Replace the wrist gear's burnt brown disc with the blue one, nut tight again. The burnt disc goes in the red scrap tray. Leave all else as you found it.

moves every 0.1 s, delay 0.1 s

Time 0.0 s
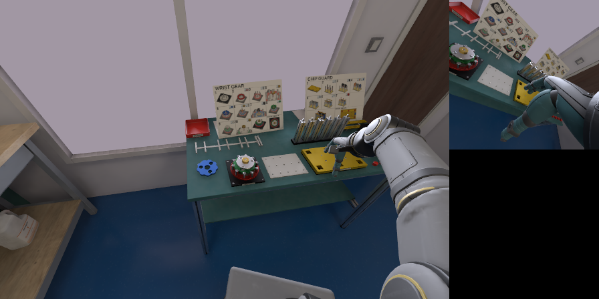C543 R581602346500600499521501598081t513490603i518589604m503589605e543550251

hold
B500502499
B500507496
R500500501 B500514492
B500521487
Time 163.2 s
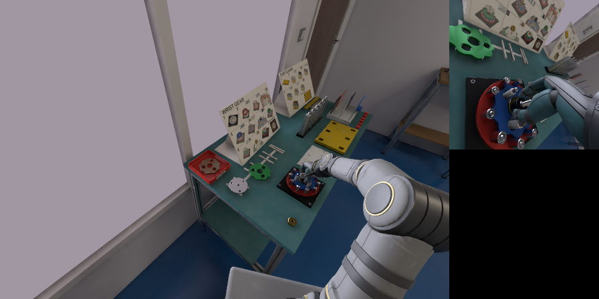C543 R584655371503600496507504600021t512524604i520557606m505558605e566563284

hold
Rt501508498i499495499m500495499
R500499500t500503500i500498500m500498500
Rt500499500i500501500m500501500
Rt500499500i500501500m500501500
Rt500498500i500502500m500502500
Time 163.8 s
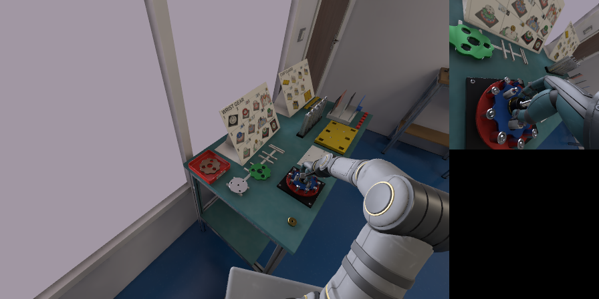C543 R584655371503600496507504600023t512523604i520558606m505559605e566563284

Rt500498500i500503500m500502500
Rt500494500i500506500m500506500
Rt500492500i500506500m500507500
Rm500504500
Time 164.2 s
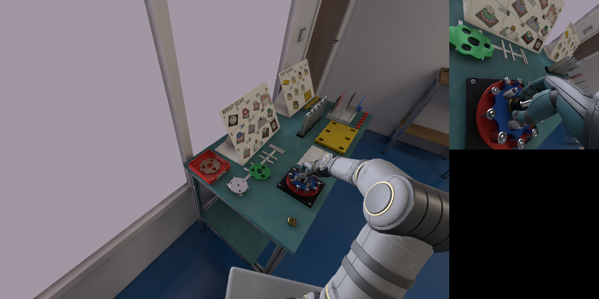C543 R584655371503600496507504600030t512520604i520562606m505562605e566563284

Rm500500499
Rt501498500
Rm500499500
R500499500
R500495500
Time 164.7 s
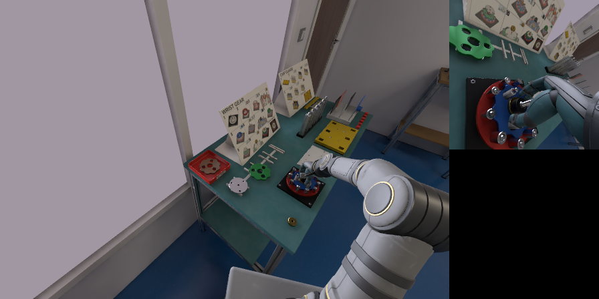C543 R584655371503600496507504600040t513513604i520566606m505566605e566563284

R500489500
R500480500
R499473501
R493472503500501500500
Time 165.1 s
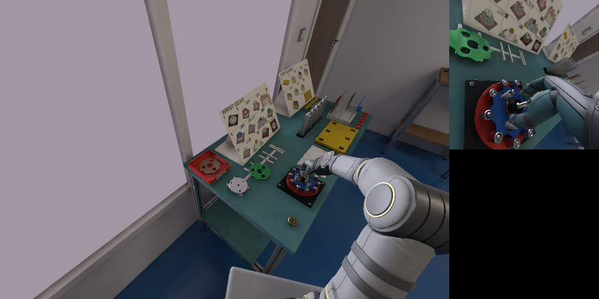C543 R584651371503600496507504600040t513513604i520566606m505565605e565562283

R486476504500502500500
R482484506500503500500
R481490506500503500500
R487495505
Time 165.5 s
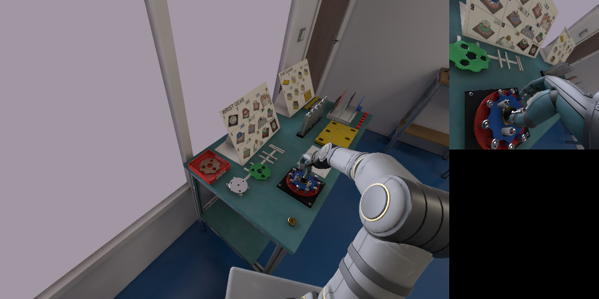C543 R580644372503600496509504600040t513513604i520566606m505565605e561560282

hold
R497499501
hold
hold
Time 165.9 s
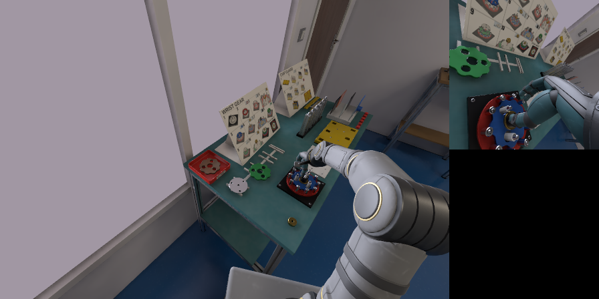C543 R578643373503600496510504599040t513513604i520566606m505565605e559559282

hold
Rt500493500i497494499m498508500
Rt500480500i498484500m498521500
Rt500476499i498472491m499531498
Ri498473489m500531495
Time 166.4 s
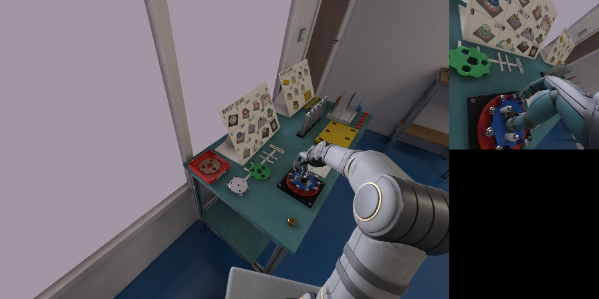C543 R577643373503600496510504599054t513501605i519556606m504579606e559559282

Ri498479488m500526492
Ri497487488m500519492
Ri499492490m500514494
Ri500496491m500509496
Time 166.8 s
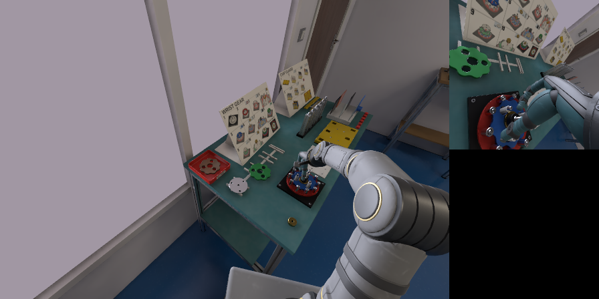C543 R577643373503600496510504599069t513489603i516528590m504612598e559559282

Ri500498492
Ri500499492
Ri500499492
Ri500500492
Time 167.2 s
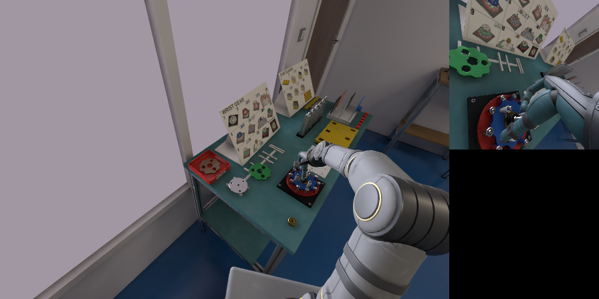C543 R577643373503600496510504599071t513488603i516525579m504619595e559559282

Ri500501492
Ri500501492
R500499500i500502492
R497492501500501500500i500503492
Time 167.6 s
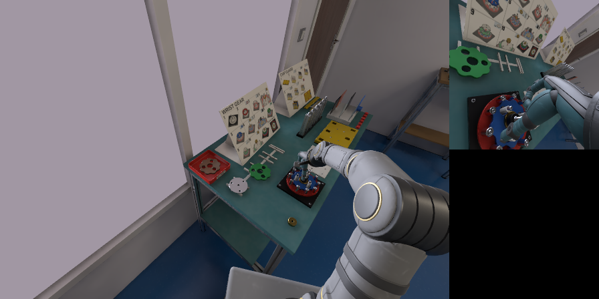C543 R577643373503600496510504599071t513488603i516526568m504619595e559559282

R491485503500502500500i500503493
R475482509499504499500i501504493
R457485514499507499500i501505494
R443490519499509499500i501505494
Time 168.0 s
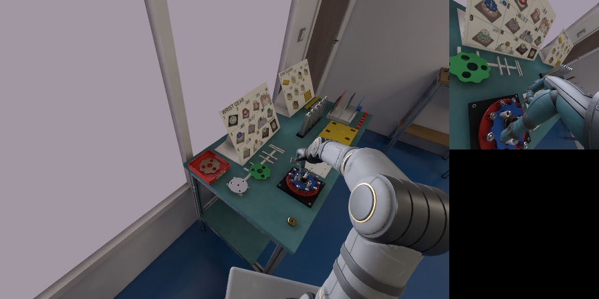C543 R573640375503600495513504599074t513488603i517530559m504619595e556558281

R436495522500510499500i500504496
R434500523500510499500
R434506523500510499500i500501499
R441521520500510499500
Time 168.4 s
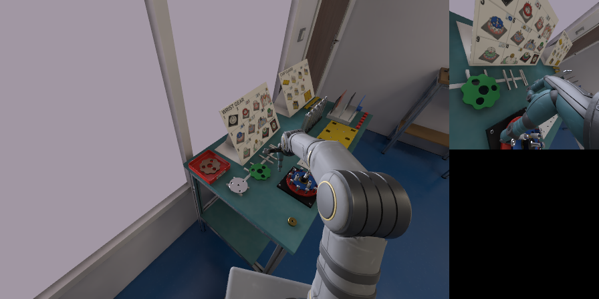C543 R553638381503600494523505597076t513488603i517535554m504619595e545559285

R452536516501508500500
R469547510501505500500
R484549504
R494543501
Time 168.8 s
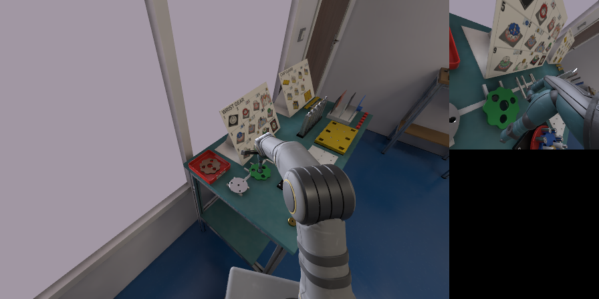C543 R539649386503600494531505595076t513488603i517535553m504619595e535564293

R499533499
R501521499500500500500
hold
hold
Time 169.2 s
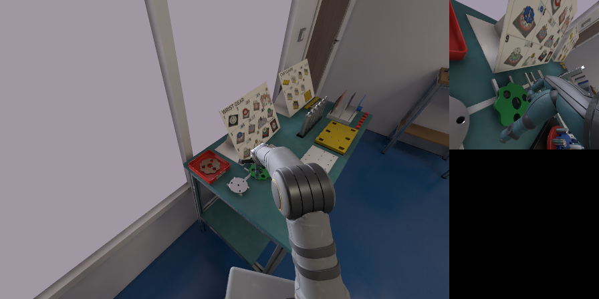C543 R538659386504600494531505595076t513488603i517535553m504619595e532569297

R501500500
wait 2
R501506502
R501512503
R501517503
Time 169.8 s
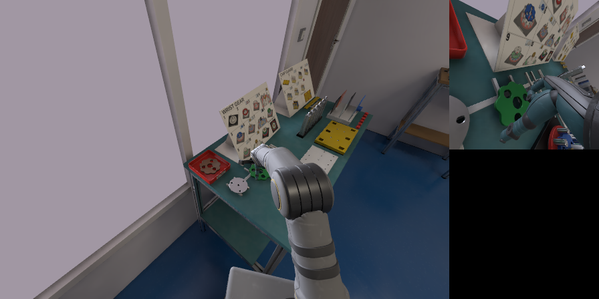C543 R538660386504600494531505595076t513488603i517535553m504619595e532569297

R501517502
R501514500
R501512500
hold
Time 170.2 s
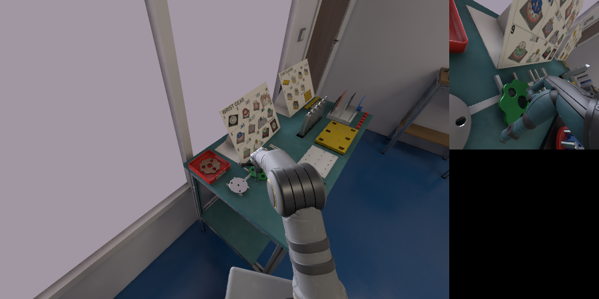C543 R538665387504600494531505595076t513488603i517535553m504619595e531572300

R501504500
hold
hold
hold
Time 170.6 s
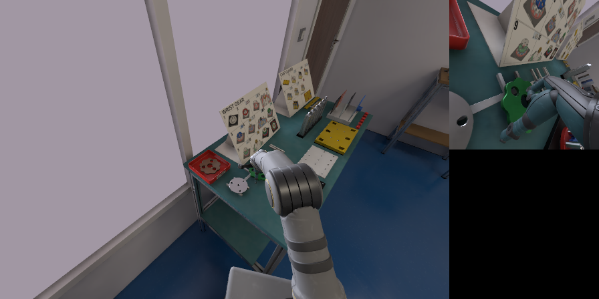C543 R538667387504600494531505595076t513488603i517535553m504619595e530573301

Rt499510502m500494504
Rm500491506
Rt500509501m499491506
Rt500507500m499490505
Rt501507500m499490505
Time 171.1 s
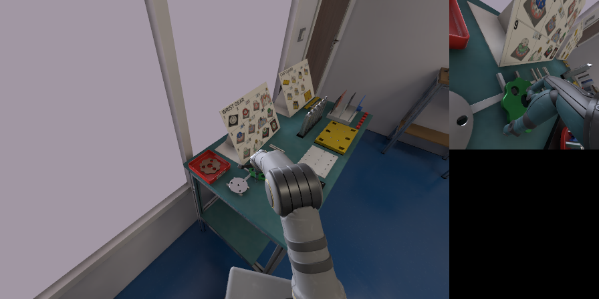C543 R538667387504600494531505595063t512497604i517535553m504611600e530573301

Rt500509500m500490505
Rt500512500m500490504
Rt500514500m500490504
Rt499516500
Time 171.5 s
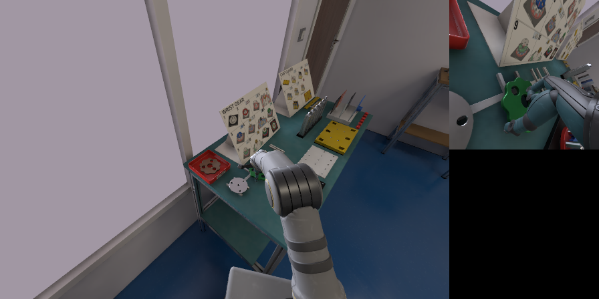C543 R538667387504600494531505595060t513499604i517535553m503608602e530573301

Rt499518500
Rt498518500
hold
hold
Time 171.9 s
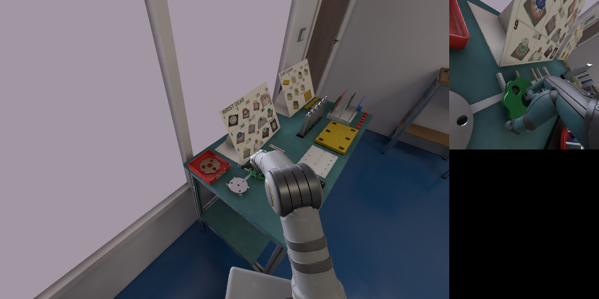C543 R538667387504600494531505595058t513502604i517535553m502610600e530573301

R501494500
R501488500
R500476500
R500465500
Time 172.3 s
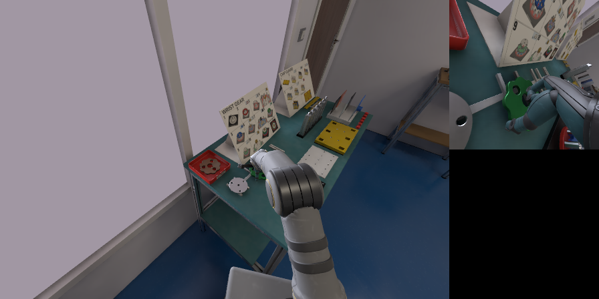C543 R538666387504600494531505595058t512503604i517535553m502610600e531573300

R500451500
R503442498
R515440493
R529445487
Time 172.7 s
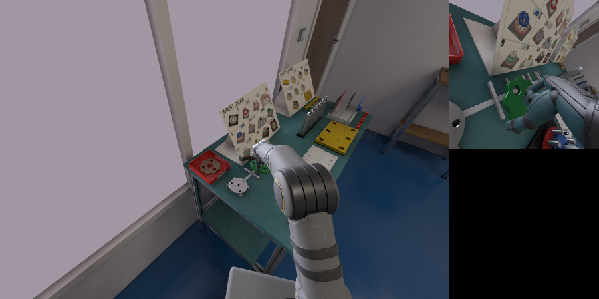C543 R538653387503600494532505595058t512503604i517535553m502611600e533567295

R544459480
R554474476500500500500
R561486474
R565494473
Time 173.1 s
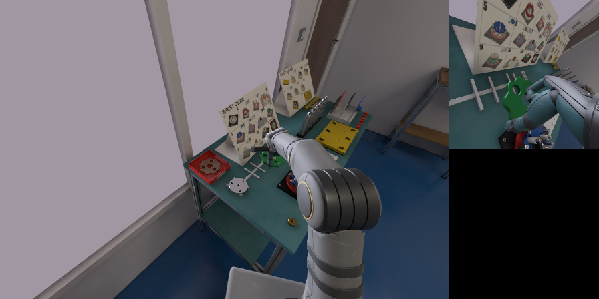C543 R549639382503600494531504595058t512503604i517535553m502611600e540560287

R566497473
R565500473
R559506475
R549513478
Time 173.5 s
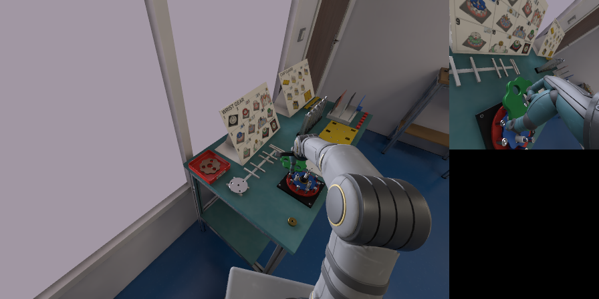C543 R570638373503600494531504595058t512503604i517535553m502611600e548557281

R533521485
R518525492
R507525497
R501522498
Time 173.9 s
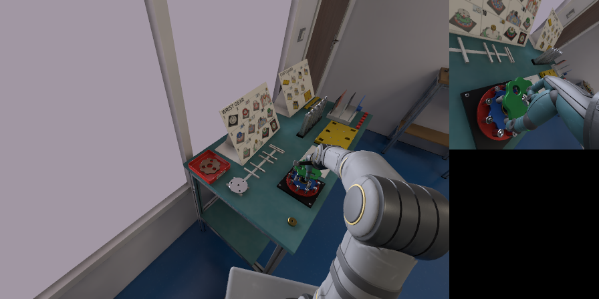C543 R582643368503600494531504595058t512503604i517535553m502611600e553557280

R500515499
R500507499501500500500
R500502500
hold
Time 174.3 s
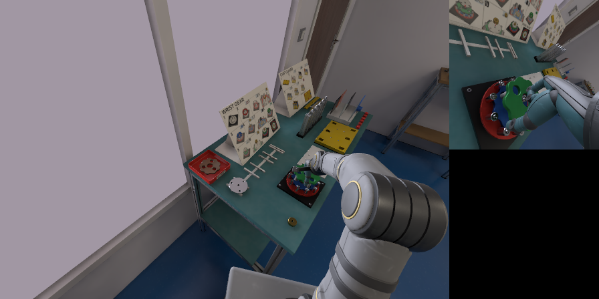C543 R582649367503600494531504595058t512503604i517535553m502611600e553558282

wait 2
R500500500
R499502500499500499500
R499504499499501498500
R498506499499501497500
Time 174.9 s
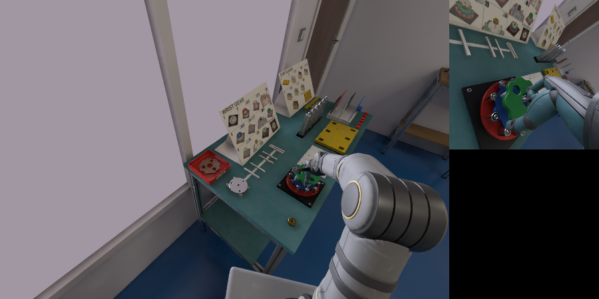C543 R582649368503600495531504595058t512503604i517535553m502611600e553558283

R498506499499501498500
R499506499
R500506500
R500506500
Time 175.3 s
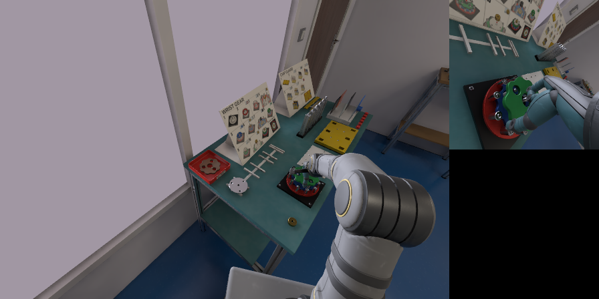C543 R582651367506600493532504594058t512503604i517535553m502611600e551559284

R500506500
R500506500
R501506500
R501506500
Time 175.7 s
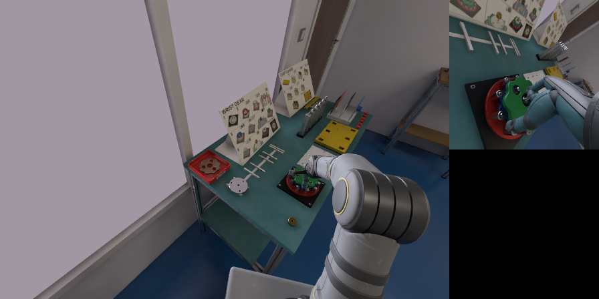C543 R581654367506600493532504594058t512503604i517535553m502611600e551560285

R501507500
R500506500
R500506500
R500506500
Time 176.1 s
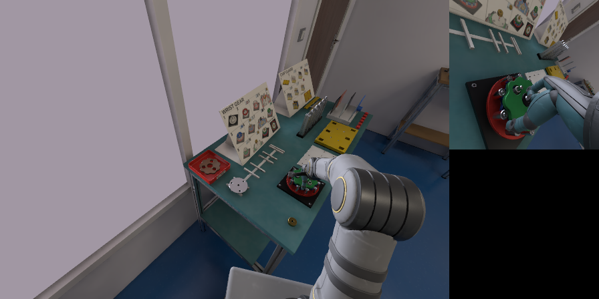C543 R582656367506600493532505594058t512503604i517535553m502611600e552560286

R500505500
hold
hold
hold
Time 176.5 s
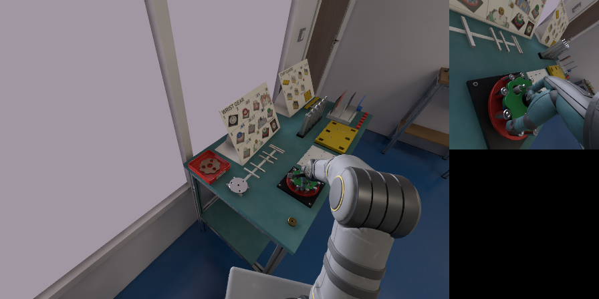C543 R581658367506600493533505594058t512503604i517535553m502611600e552561287

hold
Rt504495501m500508495
Rt507497501m500509494
Rt507499501m500509493
R501500500t502494499m501505496
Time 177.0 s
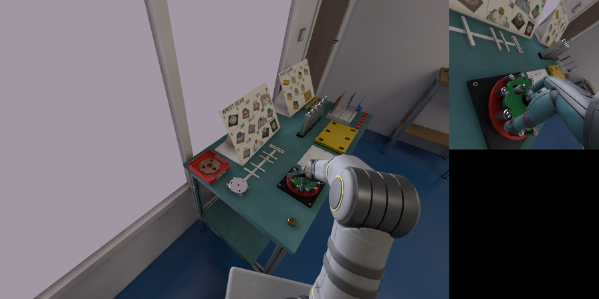C543 R581658367506600493532504594063t515500605i517535553m502616597e552561287

Rt497491498m501500500
Rt495490498m501498502
Rt496493498
Rt497495499
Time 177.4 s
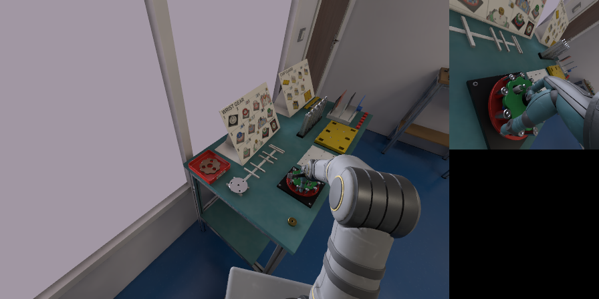C543 R582658367506600493532504594072t515493604i517535553m503619594e552561287

hold
Rm501500500
hold
hold
R500495500
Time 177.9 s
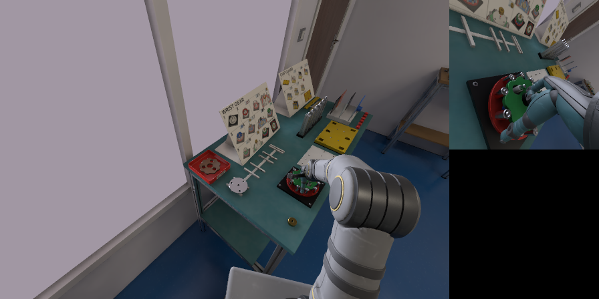C543 R582658367506600493532504594076t512488603i517535553m504618595e552561287

R501488500
R501476500
R501465500
R496454501500501500500
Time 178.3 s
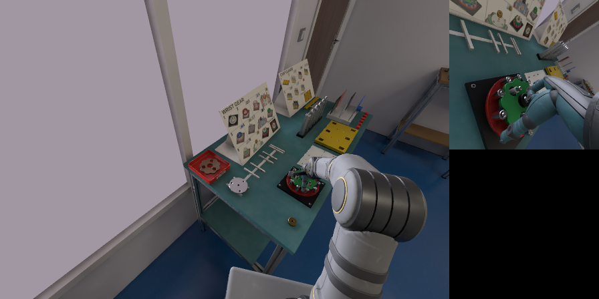C543 R582653367506600493532504595076t512488603i517535553m504618595e552560286

R486450501500502500500
R467460502500504500500
R449474502501505500500
R435488503501507500500
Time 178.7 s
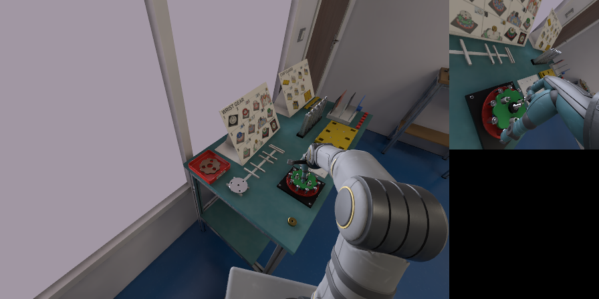C543 R576639368506600494535504594076t512488603i517535553m504618595e548556279

R429495503501507500500
R427499503501508500500
R427499503502508500500
R425499503502508500500
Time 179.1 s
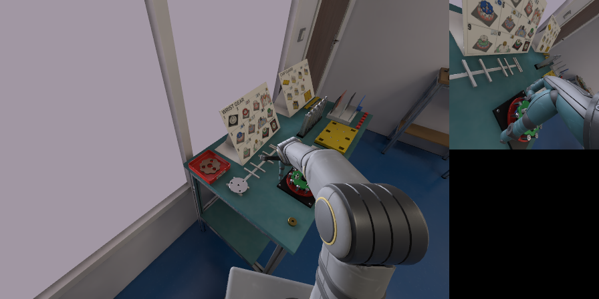C543 R551638369505600494543503590076t512488603i517535553m504618595e538555277

R425499503502508500500
R424502502502508501500
R426508502502507501500
R436522503501506500500
